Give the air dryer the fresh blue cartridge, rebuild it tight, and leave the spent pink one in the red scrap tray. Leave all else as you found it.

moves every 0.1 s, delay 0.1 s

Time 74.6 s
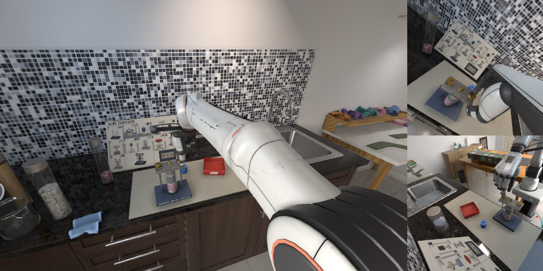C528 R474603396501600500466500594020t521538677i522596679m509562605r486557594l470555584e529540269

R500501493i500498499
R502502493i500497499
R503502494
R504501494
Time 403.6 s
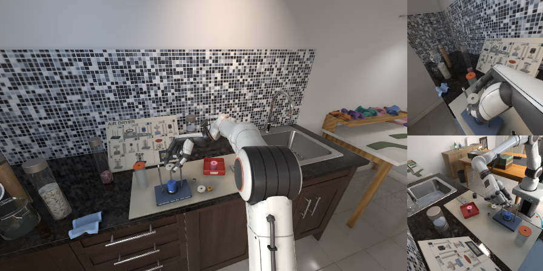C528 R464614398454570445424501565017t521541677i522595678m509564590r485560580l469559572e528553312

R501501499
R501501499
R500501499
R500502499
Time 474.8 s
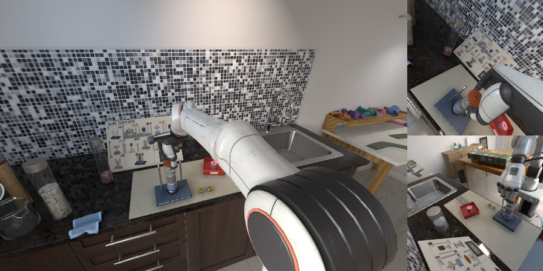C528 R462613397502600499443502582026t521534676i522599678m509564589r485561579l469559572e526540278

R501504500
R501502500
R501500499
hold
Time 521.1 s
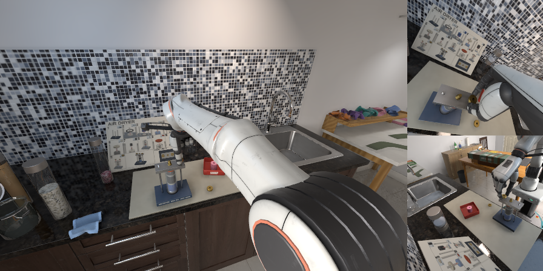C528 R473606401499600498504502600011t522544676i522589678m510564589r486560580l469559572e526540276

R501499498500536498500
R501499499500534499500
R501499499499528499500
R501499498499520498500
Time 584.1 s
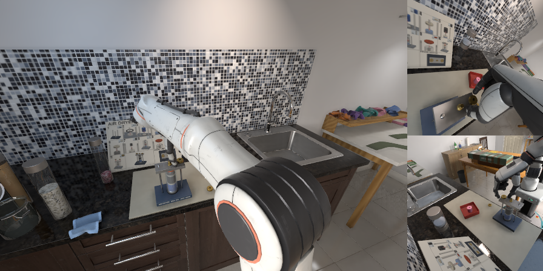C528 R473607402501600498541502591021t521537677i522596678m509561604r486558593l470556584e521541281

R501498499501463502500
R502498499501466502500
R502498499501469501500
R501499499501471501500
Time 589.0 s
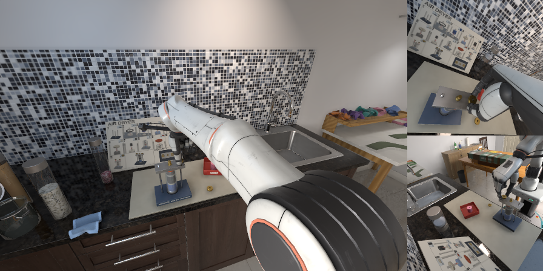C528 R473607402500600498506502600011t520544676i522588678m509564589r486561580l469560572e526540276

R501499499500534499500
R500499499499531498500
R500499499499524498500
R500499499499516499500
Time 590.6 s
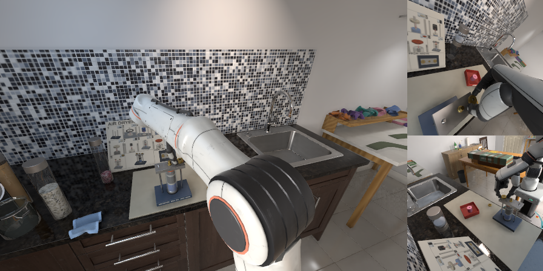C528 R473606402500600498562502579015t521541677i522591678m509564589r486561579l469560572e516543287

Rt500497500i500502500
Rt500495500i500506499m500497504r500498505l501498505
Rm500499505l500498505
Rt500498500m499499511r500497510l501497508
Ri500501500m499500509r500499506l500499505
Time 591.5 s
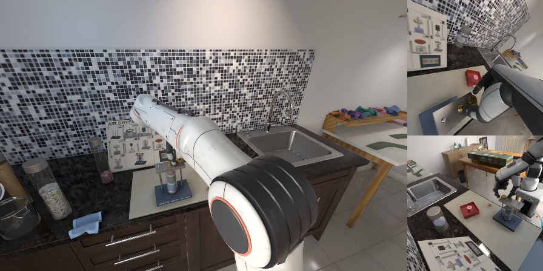C528 R473607402500600498555502583021t521537677i522597678m509562601r486558591l469557581e518542285

R502498499500469501500m500500503r500499502l501500502
R502498499501465501500m500500503l500499502
R502499499501464502500
R501499499501467502500l500499501
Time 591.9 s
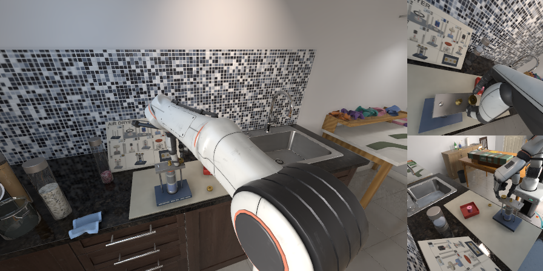C528 R473607402502600497517502599021t521537677i522597678m509561604r486557594l470556584e523541279

R502498499501470502500
R502498499501471501500
R502499500500473501500
R501499500500474502500
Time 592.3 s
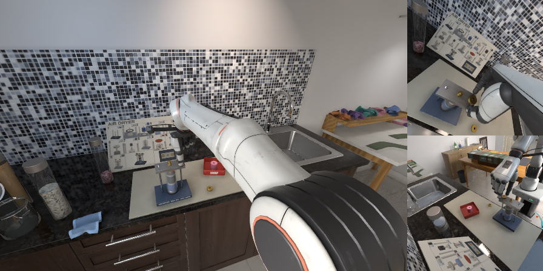C528 R473607401503600498469502595021t521537677i522597678m509561605r486557594l469555584e527540276

R501499500500473502500
R501499499500472502500
R501499499500471501500
R501499499499470501500
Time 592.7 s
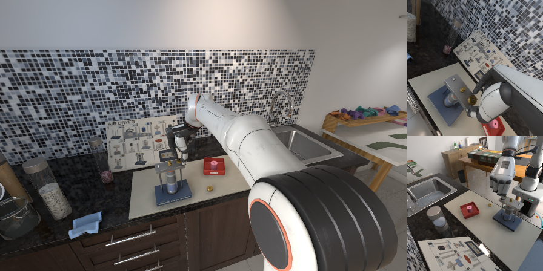C528 R473606401503600500428502570021t521537677i522597678m509561605r486557594l469555584e527541282

R501499499499468501500
R501500500499466501500
R501500500499466501500
R501500499498469501500
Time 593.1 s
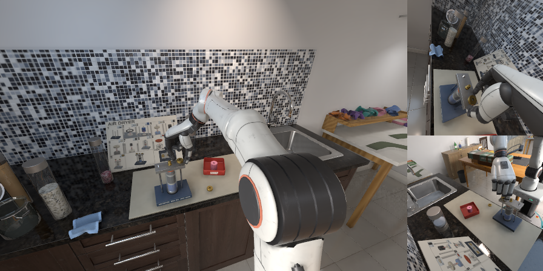C528 R473606401502600502404502527021t521537677i522597678m509561605r486557594l469555584e525545296

R501500499498478500500
R501500499498487500500
R500499499498493500500
R501499499
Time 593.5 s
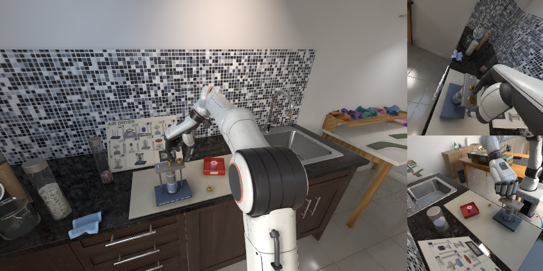C528 R473606400502600502400502498021t521537677i522597678m509561605r486557594l469555584e524549304

hold
hold
Rt500503500
Rt500505500i500497500
hold
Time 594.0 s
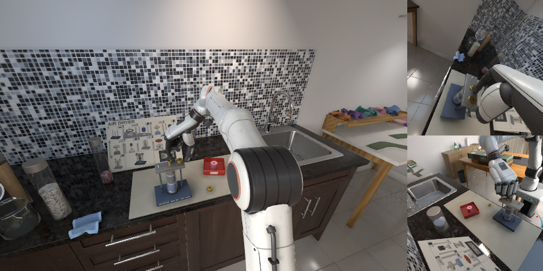C528 R473606400502600500400502496020t522537677i522597678m509561605r486557594l469555584e524549306

Rt500504500i500497500
Rt500504500i500497500
Rt499499500i499497500
Ri499496500
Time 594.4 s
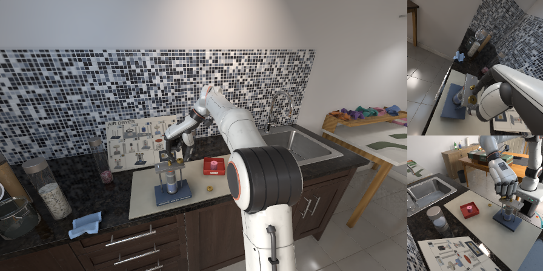C528 R473606400502600500400502496015t522542677i522594678m509561605r486557594l469555584e524549306

Rt500498500i500496500
Ri500496500
Ri500495500
R501499499500501500500t500504499i500498499
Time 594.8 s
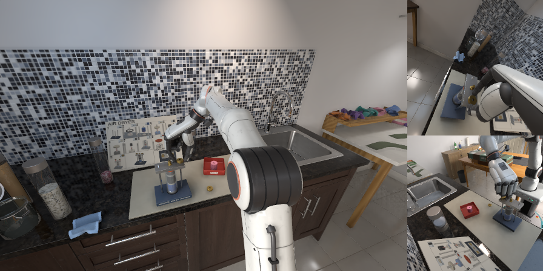C528 R473606400502600500400502496014t521540677i522590678m509561605r486557594l469555584e524549306

R501499499500504500500t501510498i501492498m500500497r500501497l501501498
R501500499501509500500t501514497i502489497m500499495r500500496l501501496
R501499499501517500500i502489497m500499495r500500496
R501499499501524500500t502514496i502487496m500500495r500500496l501501496
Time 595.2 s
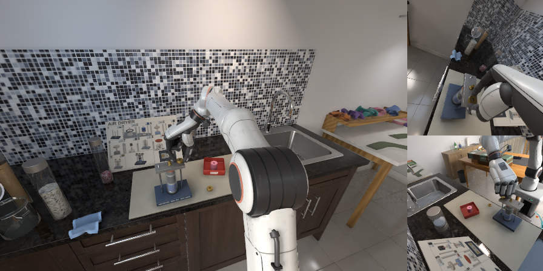C528 R473606400502600500401502511011t521542677i522588678m509561601r486557590l470556581e525547301

R501499499501531500500t502515496i502486496m500500495r500500496l501501497
R501499499501535500500t503517495i502484495r500501496l501501497
R501499499501534500500m500500496r500501496l500501497
R501499499502532500500m500500496r500501496l500500497
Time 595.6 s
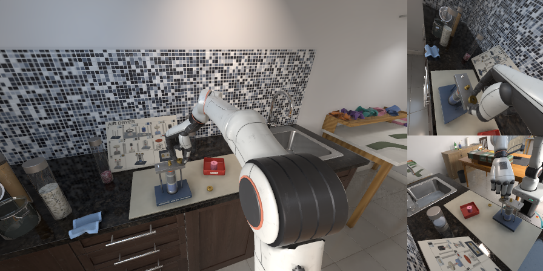C528 R473607401502600498418503557010t520543676i522588678m509561596r486558585l470558577e526542286

R501499499502530500500m500500496r500501496l500500497
R501499499502529500500m500500496r499501496l500501497
R501499499501528499500
R501499499501527499500m500501497r499502498l500501498
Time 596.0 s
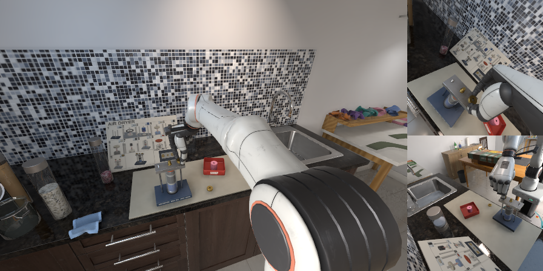C528 R473607401500600498451502587010t521543676i522588678m510561591r486559581l469559573e527540277

R501499499501527499500
R501499499501527499500m500502499r500502499l500501499
R501499499500529498500
R501499499500531498500
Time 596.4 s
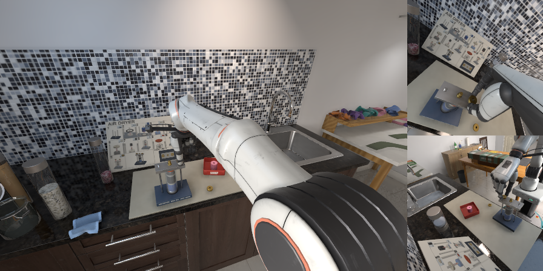C528 R473606402500600498492502600011t521544676i522589678m510563589r486561580l469560572e526540275

R501499499500532499500
R501499499500535499500
R501499499500534498500
R501499499499529498500t504516496m500501499
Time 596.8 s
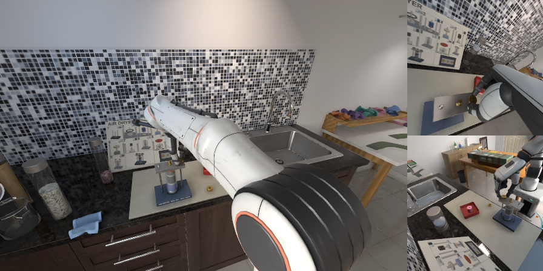C528 R473606402499600499542501591011t521544676i522588678m510563589r486561580l469560572e521541281

R501499499499521499500
R501499499499513499500
R501499499499507499500
Rt503512497i501488496
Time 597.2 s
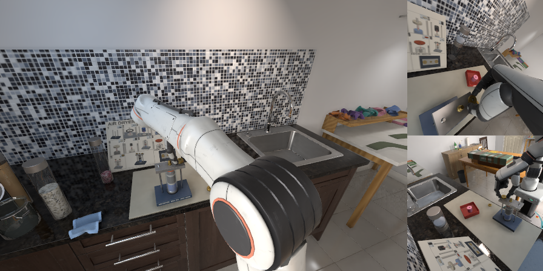C528 R474606402499600499561502579011t521544676i522588678m510564588r486561580l469560572e516543286

Rt503506499i500493498r500501499
hold
hold
Rt503508498i501491498
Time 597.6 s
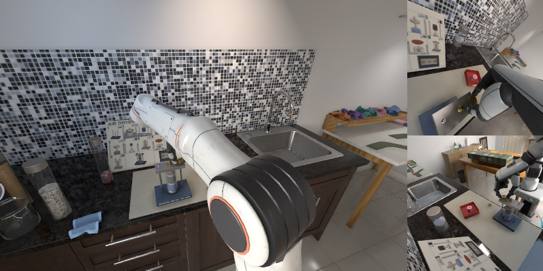C528 R474606402499600498562502579012t522543676i522589678m510564588r486561579l469560572e516543287

Rt502505499i501495499
Rt500501500i500499500
Rt500499500i500501500
Rt500498500i500501500
Rt500498500i500502500
Rt500497500i500502500
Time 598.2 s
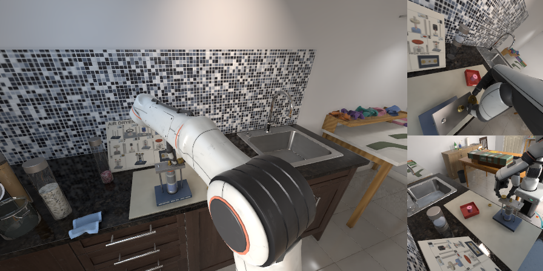C528 R474606402499600498562502579016t522541677i522591678m510564588r486561579l469560572e516543287

Rt500496500i500505500m500498504r500498503l501498503
Rm500499506r500498505l500499505
Rm499498511r500497510l500498505
Rt500499500m499498510l501496505
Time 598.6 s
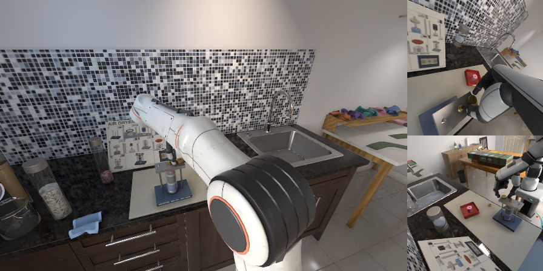C528 R474606402499600498562502579021t522537677i522596678m509563595r486559585l469558576e516543287

R501499499500499500500m499500506r500500505l501497505
R501499499500494500500m500501505r500500503l501498504
R501499499500487500500m500500503r500500503
R502499499500478500500m500500503l501500503
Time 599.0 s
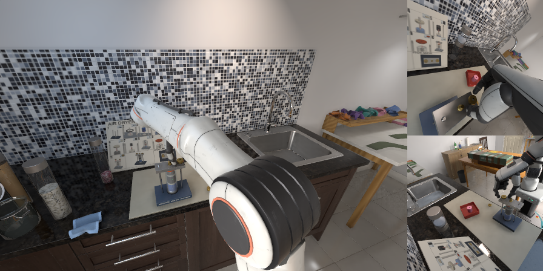C528 R473607402500600498553502585021t522537677i522597678m509562603r486558591l470555581e518543285

R502498499501471501500m500500503r500499502
R502498499501465501500r500499502
R502498499501463501500l500500501
R501499499501466501500
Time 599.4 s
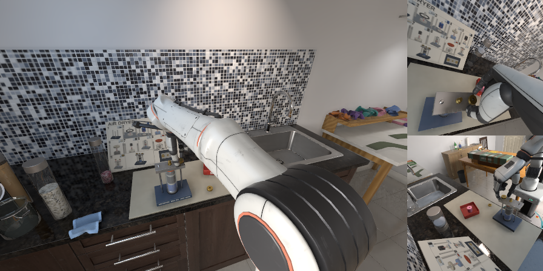C528 R473607401502600497512502599021t522537677i522597678m509561605r486557593l470555584e523541279

R501499499500470502500
R502498500500472502500
R502498500501472502500
R502499499501473502500
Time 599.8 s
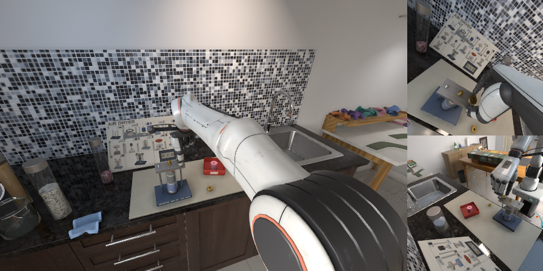C528 R473606401502600498466503594021t522537677i522597678m509562606r486557594l470555584e527540276

R502499500500473501500
R501499500500473501500
R501499500500472502500
R501499499499470501500
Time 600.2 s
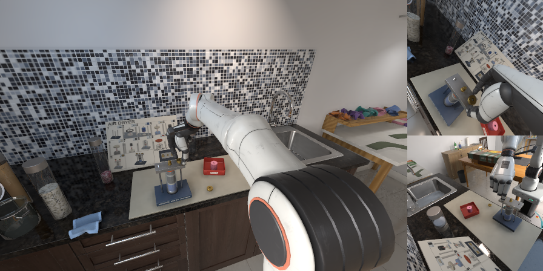C528 R473606401503600500426502568021t522537677i522597678m509562606r486557594l470555584e527541282

R501499499499468501500
R501500499499466501500
R501500500499466501500
R501500500498468501500
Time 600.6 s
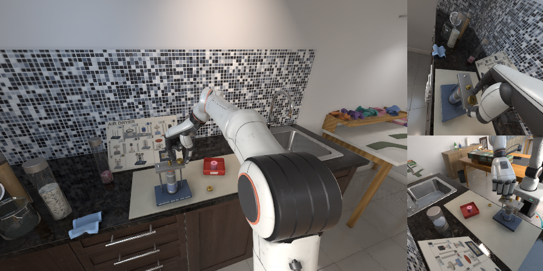C528 R473606401502600502404502529021t522537677i522597678m509562606r486557594l470555584e526544292

R501500499498476500500
R501500499498485500500
R500499498498493500500
R501499499499498500500
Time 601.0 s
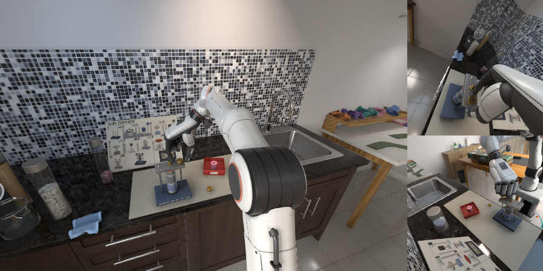C528 R473606400502600501400502497021t522537677i522597678m509562606r486557594l470555584e524549305

Ri499499500
hold
Rt500502500i500498500
Rt500505500i500494500
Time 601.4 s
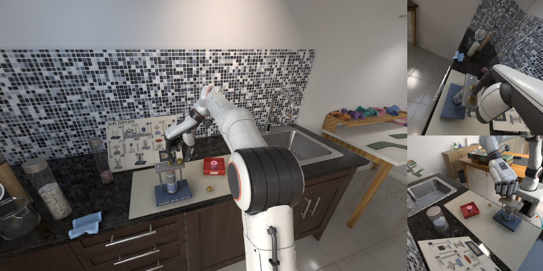C528 R473606400502600501400502497021t522537677i521596678m509562606r486557594l470555584e524549305

Ri500494500
Rt500504500i500494500
Rt500504500i501493500
Rt500499500i501493500
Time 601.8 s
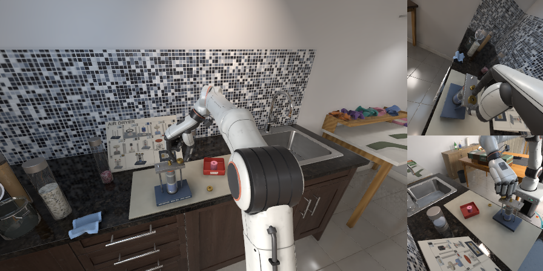C528 R473606400502600501400502497013t522541677i522590679m509562606r486557594l470555584e524549305

Rt500504499i501494498m500500499r500500499
Rt500511497i501488496m500500496r500500496l500501497
Rt501519495i502483494m500499495l501501496
R501499499500502500500m500500495r500500496
R501499499500505500500t502518495i503482494m500500495r500500496l501501496
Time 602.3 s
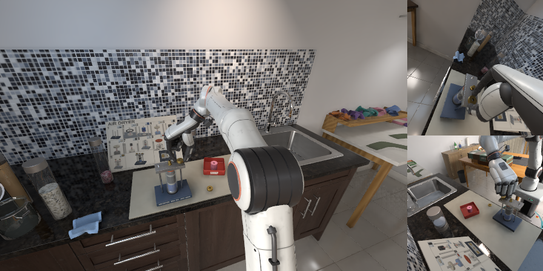C528 R473606400502600501400502497011t521542676i522588678m509562603r486557591l470556582e524549305

R501499499500510500500m500500495r500500496
R501499500500515500500m500500496r500501496l501501497
R501499500501520500500m500500496r500501496l500501497
R501499499501523500500m500500496r499501496l500501497
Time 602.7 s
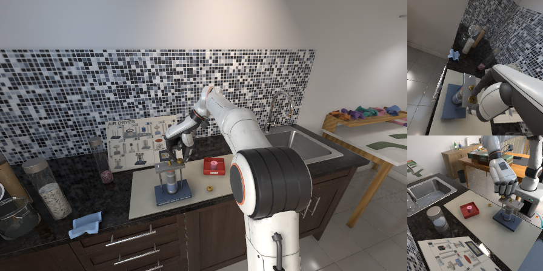C528 R473606401502600499401502512011t521543676i522588678m509562597r486557586l470557578e525547301

R501499499501524501500
R502499499501524500500m500500496r499501497l500501497
R501499499502524500500
R501499499502525500500m500501497r500502498l500501498
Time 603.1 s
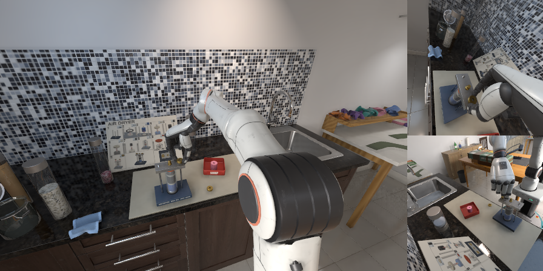C528 R473606401502600498414502550011t521543676i522588678m510562592r486558582l469558574e526542287

R502499499501525500500
R502499499501525499500m500502498r500502499
R502499499501525499500
R501499499501524499500
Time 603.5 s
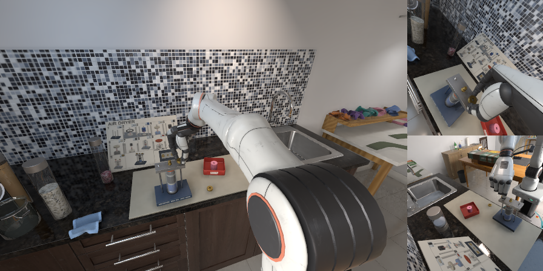C528 R473606401501600498439502579011t521543676i522588678m510564589r486560580l469559572e527540278

R502499499501524499500
R502499499501525499500
R502500499501524499500
R502499499501524499500
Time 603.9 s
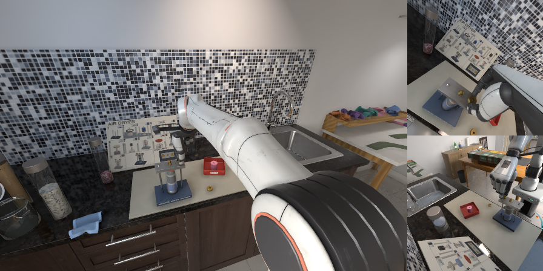C528 R473606401500600498468502595012t522543676i522588678m510564589r486560580l469559572e527540275

R501499499500524499500
R501499499500525499500
R501499499500525499500
R501499499500524499500
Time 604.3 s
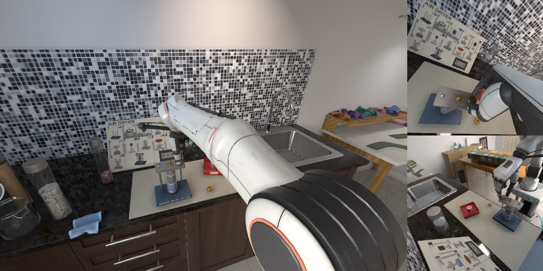C528 R473606402499600498510502599012t522543676i522588678m510564589r486560580l469559572e525540277

R501499499500524499500
R501499499500524499500
R501499499499522499500
R501499499499519499500
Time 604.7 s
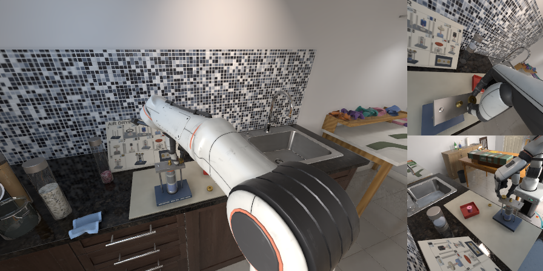C528 R473606402499600499546501589012t522543676i522588678m510564589r486560580l469559572e519542283

R501500499499514499500
R501500499499508499500
R501499498499504499500
hold
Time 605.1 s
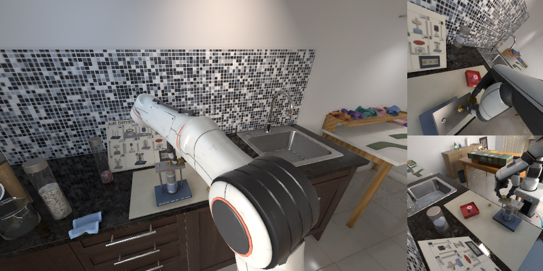C528 R474606402499600499561502579012t522543676i522588678m510564589r486560580l469559572e516543287

hold
R502499498500496500500
R501499498500492500500
R501499498500485500500
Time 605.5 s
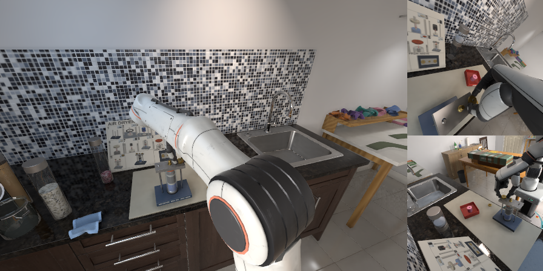C528 R474606402500600498560501580012t522543676i522588678m510564589r486560580l469559572e516543286

R501499499500478500500
R501499499500473501500
R501499498501470501500
R502499498501468501500
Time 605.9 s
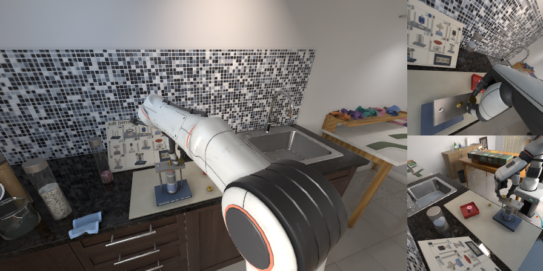C528 R473606402501600497529502596011t523543676i522588678m510564589r486560580l469559572e523541279

R501499499501468501500
R501499499501470502500
R501499499500471502500
R501499499500471502500
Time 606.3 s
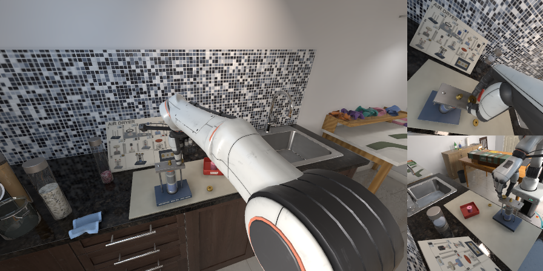C528 R473606402502600498482503598011t523544676i522588678m510564589r486560580l469559572e526540276

R501500499501473502500
R501500499501473502500
R501499499500472501500
R501499499500471501500
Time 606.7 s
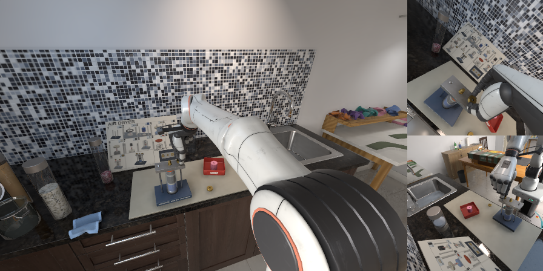C528 R473606401502600499447502585011t523544676i522588678m510564589r486560580l469559572e527540277

R501500499500470502500
R501500499500469502500
R501500499499468501500
R501500499499469501500
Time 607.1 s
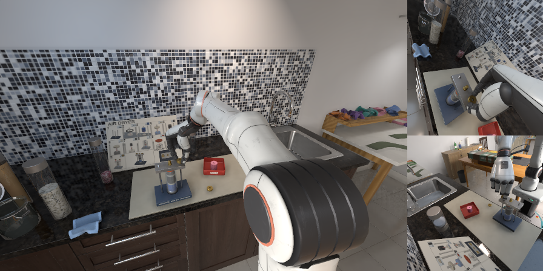C528 R473606401503600501412502548011t523544676i522588678m510564588r486560580l469559572e526543290

R501500499499473501500
R500500499499478501500
R500500499499485501500
R500500499499492501500
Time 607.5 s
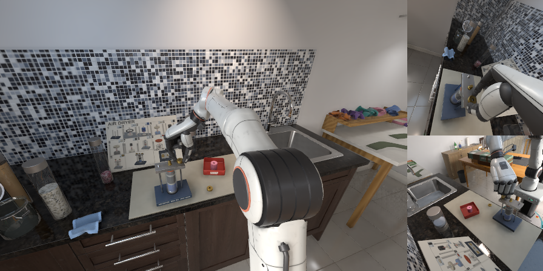C528 R473606401502600501401502515011t523544676i522588678m510564588r486560580l469559572e525546299

hold
R500499499500499500500
hold
Rt499516496r499501499
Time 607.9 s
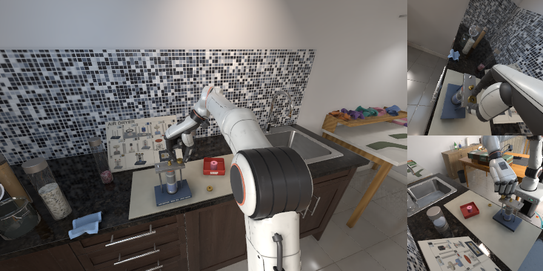C528 R473606400502600501400502507011t523544676i522588678m510564588r486560580l469559572e524547301

R500500499500499501500
R500500499500497500500
R501500499500494500500
R501500499500489500500
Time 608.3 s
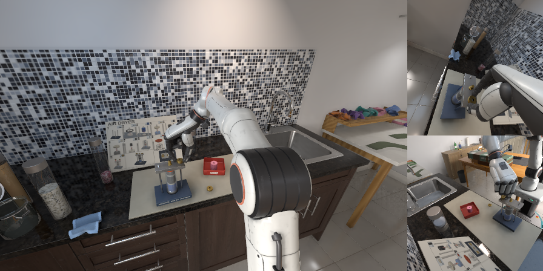C528 R473606400502600501400502504011t522543676i522587678m510564588r485561580l469559572e524548303

R501500499500484500500
R501500499499481500500
R501500499499480500500
R500500499499479500500
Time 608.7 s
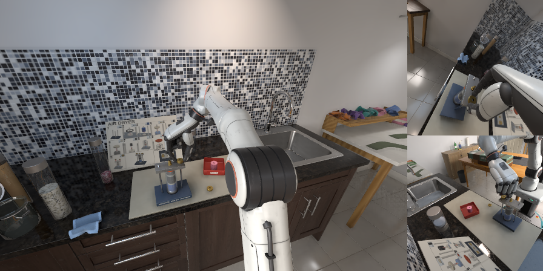C528 R473606400502600501402502480011t522543676i522588678m510564588r485561580l469559572e522553312

R500499499499479500500
R500500499499479500500
R500500499499480500500
R501500499499482500500
